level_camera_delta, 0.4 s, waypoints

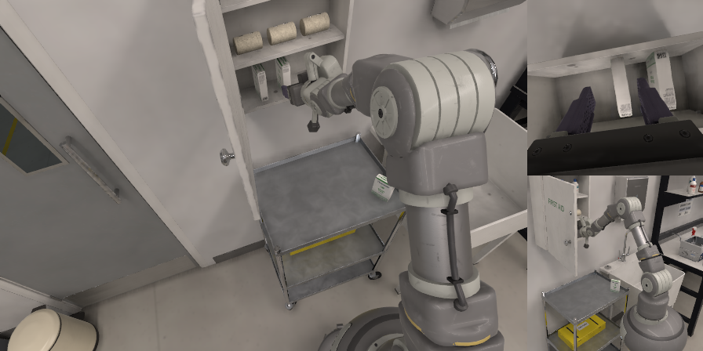R 33 515 711, -29 45 85, -95 0 -32, 60. Camera 997, -9 79 61, 99 12 0

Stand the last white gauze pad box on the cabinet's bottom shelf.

R614601441499484500500
